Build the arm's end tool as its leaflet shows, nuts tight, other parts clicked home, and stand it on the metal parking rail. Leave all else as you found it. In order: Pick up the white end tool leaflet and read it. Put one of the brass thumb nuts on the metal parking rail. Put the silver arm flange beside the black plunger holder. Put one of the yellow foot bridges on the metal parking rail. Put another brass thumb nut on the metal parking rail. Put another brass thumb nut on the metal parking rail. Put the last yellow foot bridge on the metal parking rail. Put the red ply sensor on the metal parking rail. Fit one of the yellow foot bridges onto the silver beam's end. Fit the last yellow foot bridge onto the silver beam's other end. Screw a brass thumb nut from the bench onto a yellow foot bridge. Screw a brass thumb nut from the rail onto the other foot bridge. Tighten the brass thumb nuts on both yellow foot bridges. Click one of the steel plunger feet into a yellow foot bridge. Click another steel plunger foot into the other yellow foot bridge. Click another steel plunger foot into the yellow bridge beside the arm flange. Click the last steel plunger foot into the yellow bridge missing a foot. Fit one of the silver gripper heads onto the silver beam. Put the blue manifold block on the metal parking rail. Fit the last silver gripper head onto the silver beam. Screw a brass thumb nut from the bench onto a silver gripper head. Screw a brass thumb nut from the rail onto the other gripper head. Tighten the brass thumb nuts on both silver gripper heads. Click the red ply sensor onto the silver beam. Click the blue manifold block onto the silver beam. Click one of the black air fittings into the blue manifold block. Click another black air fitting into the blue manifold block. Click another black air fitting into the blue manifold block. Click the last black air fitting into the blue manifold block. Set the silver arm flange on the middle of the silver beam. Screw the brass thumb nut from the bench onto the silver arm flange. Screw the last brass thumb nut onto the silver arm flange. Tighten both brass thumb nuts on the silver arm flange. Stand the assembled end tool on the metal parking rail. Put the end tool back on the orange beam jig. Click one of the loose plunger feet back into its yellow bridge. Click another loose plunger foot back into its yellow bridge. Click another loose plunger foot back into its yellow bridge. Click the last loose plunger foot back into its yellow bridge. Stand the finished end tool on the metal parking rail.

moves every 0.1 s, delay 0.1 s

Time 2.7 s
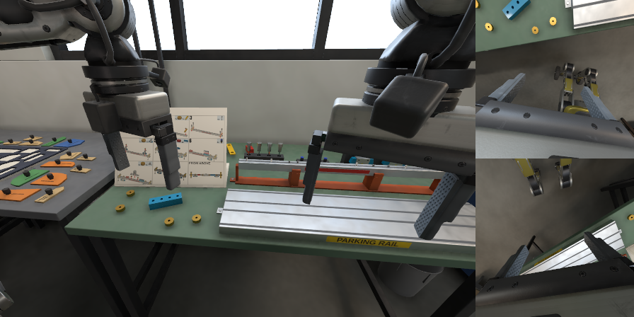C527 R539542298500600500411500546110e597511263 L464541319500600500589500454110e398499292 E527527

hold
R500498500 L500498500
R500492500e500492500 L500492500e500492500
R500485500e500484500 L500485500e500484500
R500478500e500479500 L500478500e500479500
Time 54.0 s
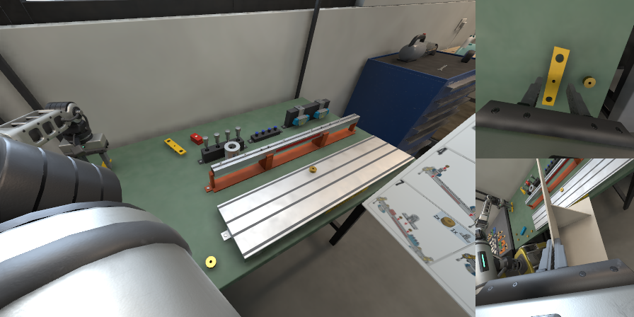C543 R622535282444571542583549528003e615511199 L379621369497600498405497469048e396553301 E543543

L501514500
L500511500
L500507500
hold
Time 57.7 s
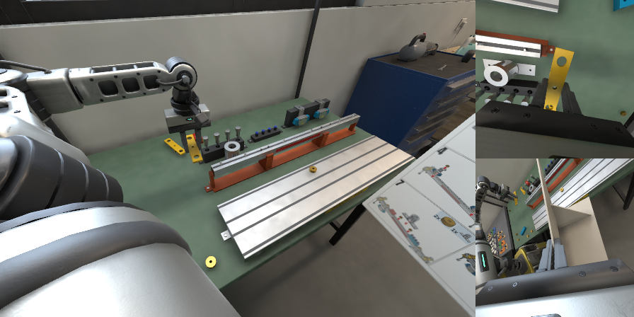C543 R622535282444571542583549528003e615511199 L471592362497600497408496460027e410534327 E543543

L566500495e552478533
L566500495500498499500
L567499496
L567500495500498499500
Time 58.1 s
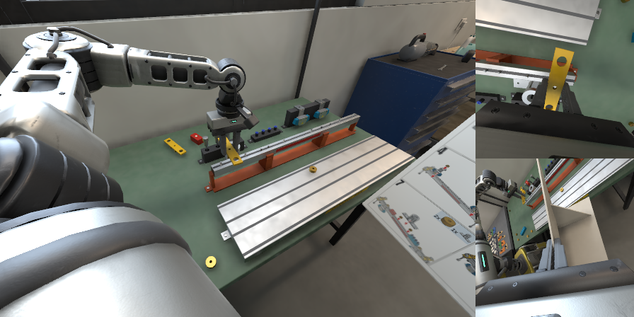C543 R622535282444571542583549528003e615511199 L499592359497600497409496458027e432525341 E543543

L566500495
L567500495500498499500
L566501496
L563505496501498499500
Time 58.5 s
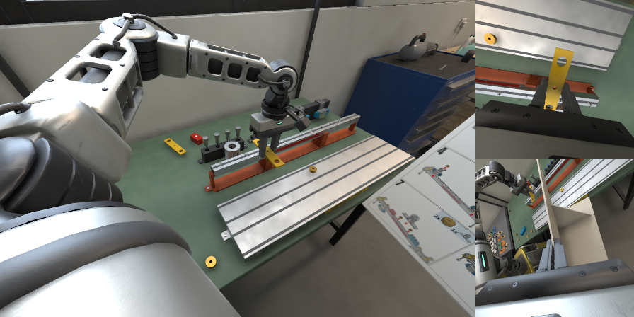C543 R622535282444571542583549528003e615511199 L527593357497600497410496456027e459522348 E543543

L559511496e559505492
L550526497501498499500
L540540498
L529547499500499500500
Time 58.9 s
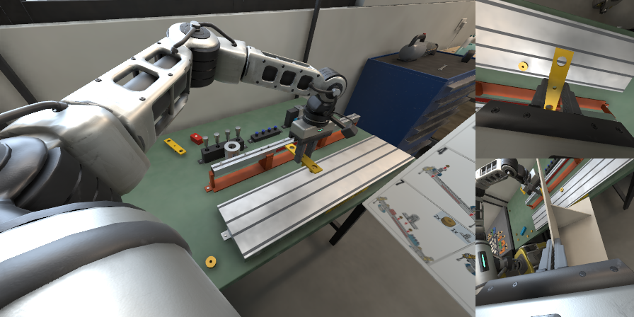C543 R622535282444571542583549528003e615511200 L552598355497600497412496453027e484525345 E543543

L522546500
L513537500501499499500
L506526501
L501514502
